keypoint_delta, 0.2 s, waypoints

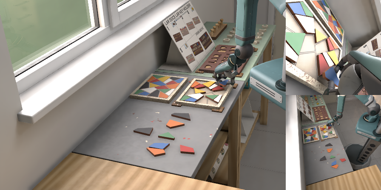R 317 837 1758, 18 96 23, -77 -1 64, 13, tips 17 27 106, 17 66 108, 6 43 67. Base. Camera 866, -4 44 90, 100 8 0

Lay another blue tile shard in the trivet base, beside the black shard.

R507503505497499502504499497t500501500i500497499m500500500 B501500500
